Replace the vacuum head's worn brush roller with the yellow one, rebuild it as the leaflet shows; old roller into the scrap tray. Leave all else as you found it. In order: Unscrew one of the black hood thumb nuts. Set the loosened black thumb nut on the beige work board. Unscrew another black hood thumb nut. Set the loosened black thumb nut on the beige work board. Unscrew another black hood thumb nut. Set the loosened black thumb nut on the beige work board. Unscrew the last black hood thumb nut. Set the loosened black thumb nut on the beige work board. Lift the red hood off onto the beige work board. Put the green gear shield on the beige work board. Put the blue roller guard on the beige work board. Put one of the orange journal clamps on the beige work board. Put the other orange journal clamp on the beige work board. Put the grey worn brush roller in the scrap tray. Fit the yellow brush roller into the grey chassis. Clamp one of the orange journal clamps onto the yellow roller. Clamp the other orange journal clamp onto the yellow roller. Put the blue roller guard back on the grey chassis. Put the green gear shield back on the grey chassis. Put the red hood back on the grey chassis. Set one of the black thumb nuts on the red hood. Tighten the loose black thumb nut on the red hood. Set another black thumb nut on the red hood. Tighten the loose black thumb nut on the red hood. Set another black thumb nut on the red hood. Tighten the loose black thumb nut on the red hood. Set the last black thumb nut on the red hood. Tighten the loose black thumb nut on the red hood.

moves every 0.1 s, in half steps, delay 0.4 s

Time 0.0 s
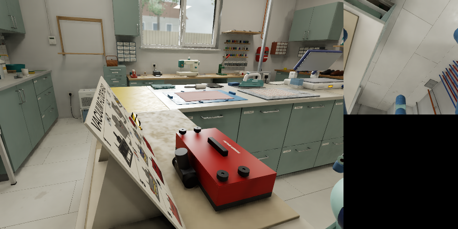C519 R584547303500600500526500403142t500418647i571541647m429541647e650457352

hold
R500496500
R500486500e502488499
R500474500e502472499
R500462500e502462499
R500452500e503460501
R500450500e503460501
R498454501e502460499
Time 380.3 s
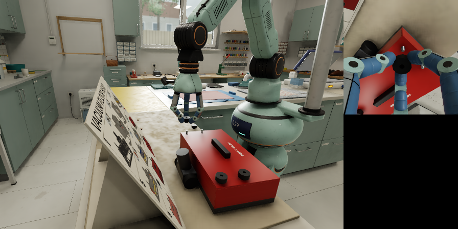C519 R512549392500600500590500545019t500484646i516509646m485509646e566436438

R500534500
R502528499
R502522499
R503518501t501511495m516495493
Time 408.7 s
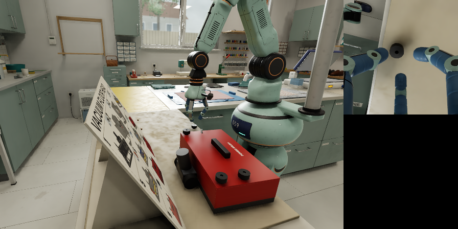C519 R527570450500600500402500479040t500472647i524514647m476514647e566430459

hold
R500514496
R499530494
R500536496
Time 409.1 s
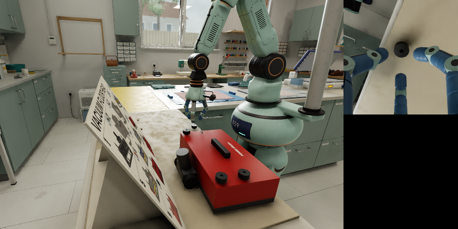C519 R527570450500600500403500478040t500472647i524514647m476514647e565430459

R499532498
R500524500
R500516500
hold
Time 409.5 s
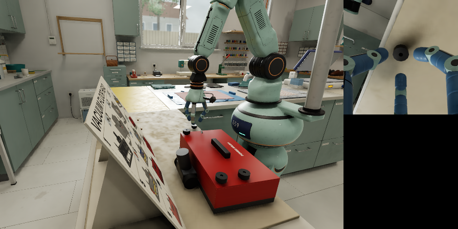C519 R527575449500600500403500478040t500472647i524514647m476514647e561433458

hold
hold
Rt500505500i495497500m505497500
hold
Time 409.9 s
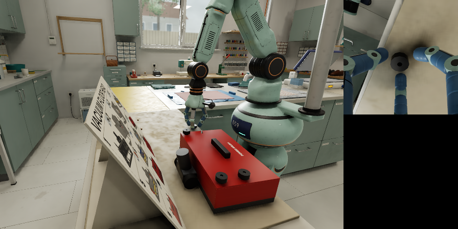C519 R527579449500600500403500478040t500472647i524514647m476514647e558435457

Rt500505500i495497500
Rt500505500i495497500m505497500
Rt500505500i495497500m505497500
Rt500505500i495497500m505497500
Rt500505500i495497500m505497500
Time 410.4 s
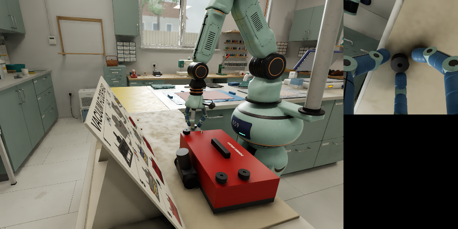C519 R527579449500600500403500478030t500477647i520512647m480512647e558435457

Rt500503498i495497497m505497497
Rt500508496i489494494m511494494
Rt500512494i483491490m517490490
Rt500513493
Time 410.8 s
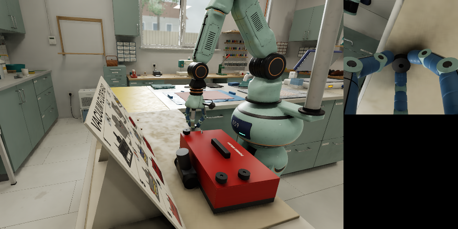C519 R527579449500600500403500478022t500482647i516509648m483510648e558435457

Rt500512494
R500496500
R500492500
R500480500
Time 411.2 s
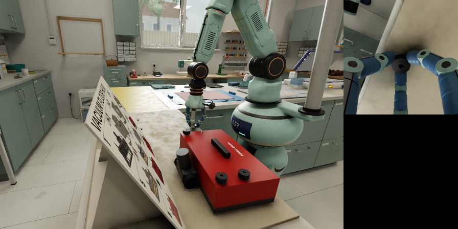C519 R527579449500600500403500478019t500483646i515508646m484509647e558435457

R500460500
R500458500
R500478500
hold
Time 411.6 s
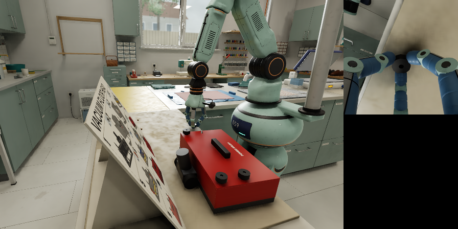C519 R527577449500600500403500478019t500483646i515508646m484509647e560434457

hold
R500500500
R501492487500478500500
R499482463500436500500
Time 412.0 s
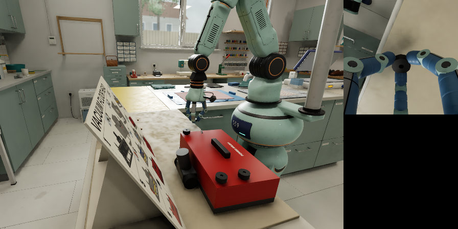C519 R527571449500600500403500478019t500483646i515508646m484509647e564431459

R498474446500408500500
R498468442500398500500
R497466443500398500500
R498468446499400498500
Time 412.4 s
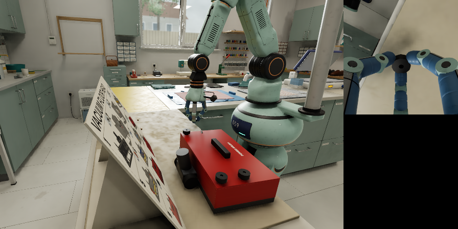C519 R527570446500600500409500458019t500483646i515508646m484509647e566430457

R498466446499398498500
R499468448499398498500
R499468448498396501500i483493491m517489490
R499468448498398501500
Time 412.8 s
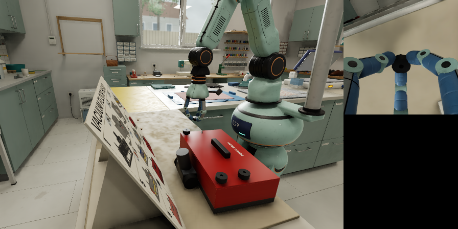C519 R527562432500600500473500404019t500483646i515508646m484509647e571428454

R499468448500398500500
R497468449500398500500
R497470449499398498500
R498470446499396498500
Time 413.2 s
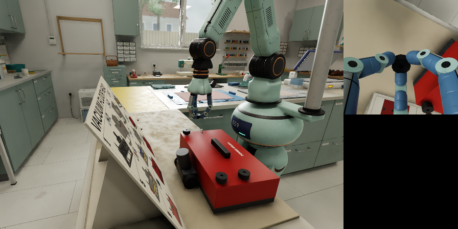C519 R526555422500600500539500408019t500483646i515509646m484509647e575427452

R497474444500398500500
R496474441500398500500
R498484440500396500500
R499500444497396499500
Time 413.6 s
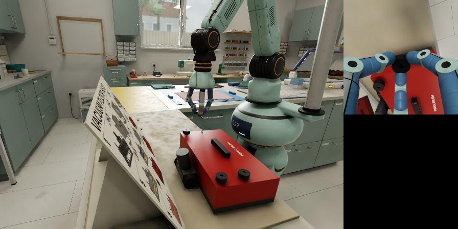C519 R526548409500600500595500469019t500483646i515509646m484509647e577426449

R499514459497422499500
R500518480498462501500
R500518496
R501512502500500500500
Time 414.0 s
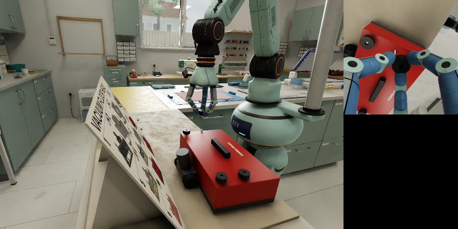C519 R526546398500600500593500536019t500483646i515509646m484509647e576428444

R500508500
hold
hold
hold
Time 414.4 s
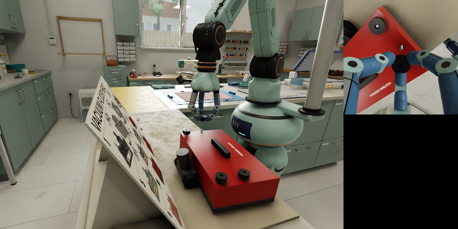C519 R526549396500600500586500551019t500483646i515509646m484509647e574430441

R501514502
R501530502
R501532502
R500526500
R501520502
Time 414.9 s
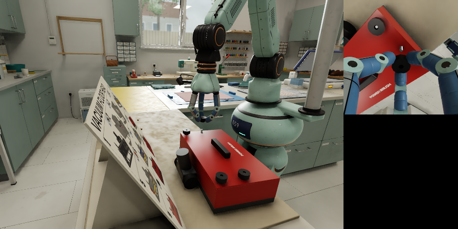C519 R526551396500600500586500551019t500483646i515509646m484509647e573431441

R501516502t500510496i483493491m517490490
R500514500
R500514500
R500510500
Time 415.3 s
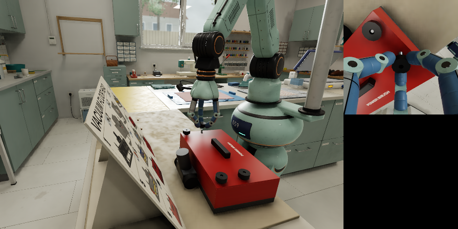C519 R526556396500600500586500551019t500483646i515509646m484509647e571433439

R502506499
hold
hold
R500502500500546500500
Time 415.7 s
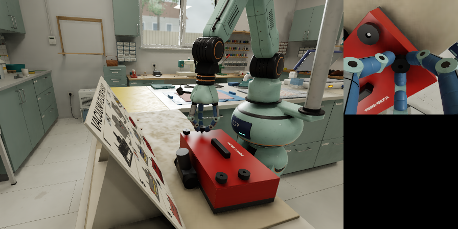C519 R526559396500600500586500551019t500482646i514508646m484509647e569434438

R500502500500592500500
R500502500500608500500
R500502500500612500500
R497502499500612500500t500511495i484495492
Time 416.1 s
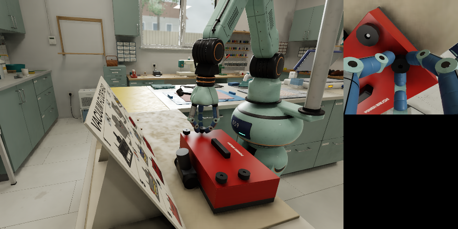C519 R526559396500600500588500547019t500482646i514508646m484509646e569434438

R497502499500614500500
R497502499500614500500
R498500501500612500500
R498500501500614500500
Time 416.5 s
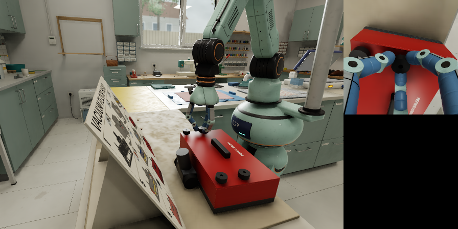C519 R526560396500600500592500460019t500483646i515508646m484509646e569434438

R498502501500614500500
R499500498500612500500
R497500499500614500500
R498500501500610500500i482495491m516488490
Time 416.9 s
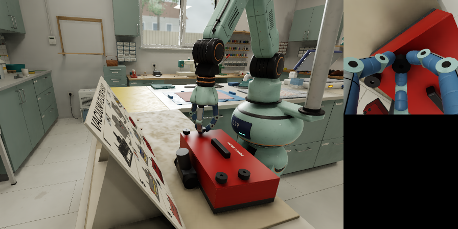C519 R526559396500600500531500405019t500483646i515508646m485510646e570434438

R498500501500612500500
R498500501500610500500
R496500502498612501500
R496502502498612501500
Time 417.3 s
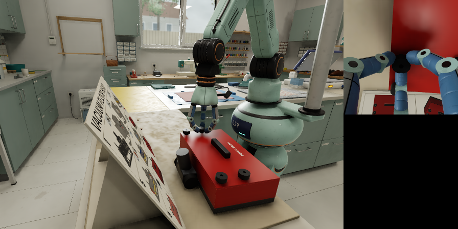C519 R526560396500600500460500408019t500483646i516508646m485510646e569434437

R496502502500612500500
R496502502500614500500
R497502503500612500500
R499500503500612500500
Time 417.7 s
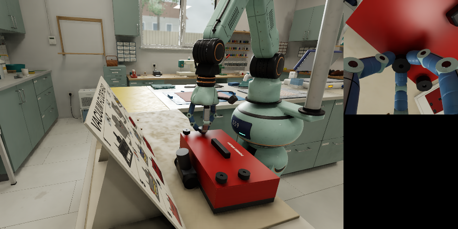C519 R526560396500600500406500467019t500483646i515508646m485509646e569434438

R499500503500612500500
R499500503500612500500
R499500503500612500500
R499502503500610500500
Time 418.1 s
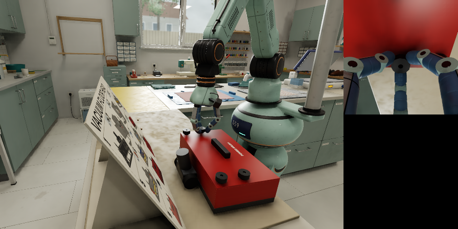C519 R526560396500600500412500548019t500482646i515508646m485509646e569434437

R499502503500614500500
R499500503502612499500i483497492
R501502502502602499500
R501502502500564500500
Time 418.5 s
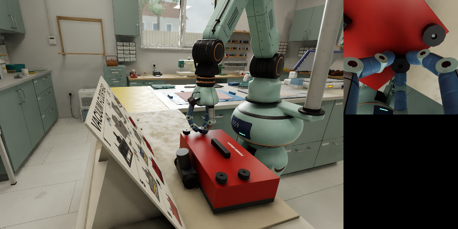C519 R526560396500600500476500597019t500482646i515508646m484509646e569434438

R501500502500524500500
hold
hold
R503500501t500506498i492498497m509495496
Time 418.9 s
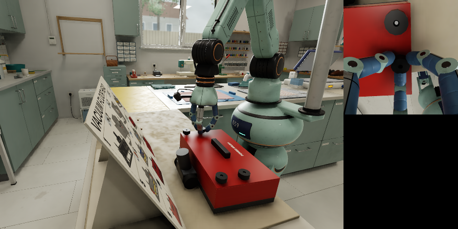C519 R526560396500600500552500585019t500482646i514508646m484508646e569434438

R503498501500498500500t500499500i500499500m501500500
R502498499500496500500t500498500i502501500m498501500
R502498499500488500500t500496500i503503500m497502500
R502500499500450500500t500494500i506505500m494504500
R500500500500412500500t500494500i506504500m495503500
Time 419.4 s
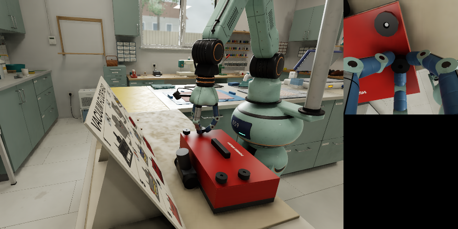C519 R526560396500600500554500584020t500482647i515508646m483508646e569434438

R500500500500396500500t500497500i504502500m497502500
R500500500500392500500m499501500
R500500500500390500500
R500500500500390500500
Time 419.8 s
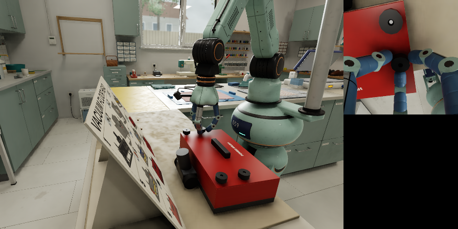C519 R526559396500600500530500595031t500476647i520512646m479511647e569434438

R498498501500390500500
R498498501500390500500
R500500500500388500500
R502500499500390500500
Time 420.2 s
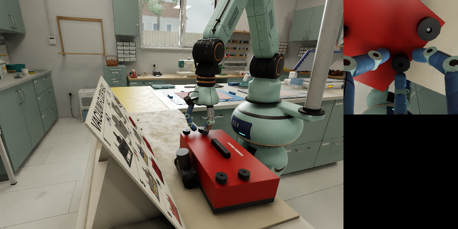C519 R526559396500600500453500588036t500474647i522513646m477512647e570434437

R500500500500390500500
R500500500500394500500
R500502500500392500500
R500500500500392500500
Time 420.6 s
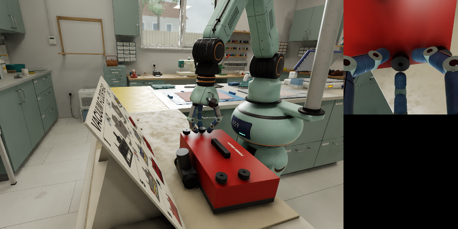C519 R526559396500600500401500514036t500474647i522513646m477513647e570434438

R500500500500390500500
R500500500500392500500
R500502500502392499500
R500502500502392499500
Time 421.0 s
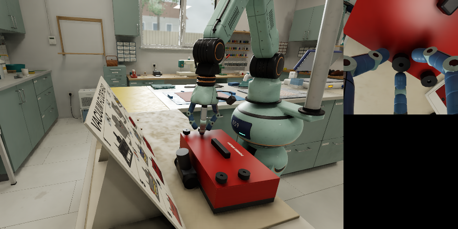C519 R526559396500600500422500438036t500474647i522513646m477513647e570434438

R499500498500390500500
R499500498500390500500
R500500500500390500500
R500500500500390500500
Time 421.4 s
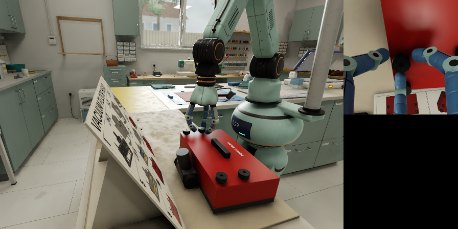C519 R526560396500600500492500400036t500474647i522513646m477513647e569434437

R500498500500390500500
R500498500500390500500
R500500500500392500500
R500500500500390500500
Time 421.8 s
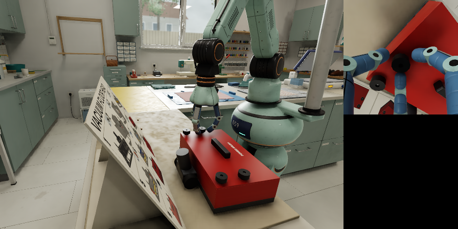C519 R526560396500600500559500419036t500474647i522513646m477513647e569434437

R500500500500388500500
R500500500500398500500
R500500500500438500500
R500500500500478500500
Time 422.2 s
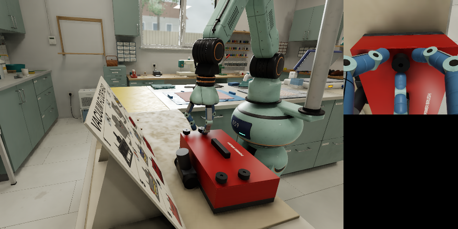C519 R526559396500600500599500488036t500474647i522513646m477513647e569434437

hold
hold
Rt500506500i496498500m505498500
hold
